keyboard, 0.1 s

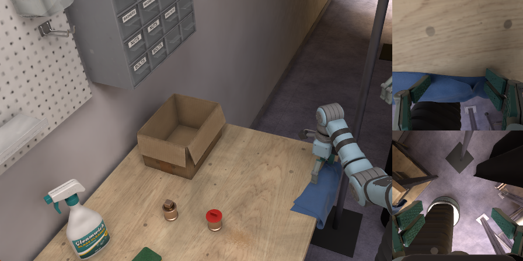R 612 800 1066, 0 100 0, 95 0 30, 120. L 315 945 890, -1 100 1, 57 0 82, 101. Camera 1855, -6 64 77, 99 10 0

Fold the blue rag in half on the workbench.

L> a11 w3 e1 x1
